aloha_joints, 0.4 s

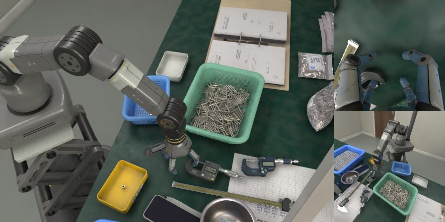R joints 47 63 70 0 44 -87, 356 -360 17, 3 -4 -100, 76 65 0, 70, tips 0 -42 123, 42 0 123, 0 42 123, -45 0 123. Torso joints 205. Camera 149 -791 863, 24 58 -78, 88 -47 -7
[0.822, 1.108, 1.222, 0.002, 0.761, -1.526, 0.56, 0.000, -0.042, 0.123, 0.042, 0.000, 0.123, 0.000, 0.042, 0.123, -0.045, 0.000, 0.123, 0.205]

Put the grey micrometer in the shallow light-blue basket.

[0.821, 1.044, 1.332, 0.001, 0.729, -1.524, 0.56, 0.000, -0.043, 0.123, 0.042, 0.000, 0.123, 0.000, 0.042, 0.123, -0.038, 0.000, 0.123, 0.205]
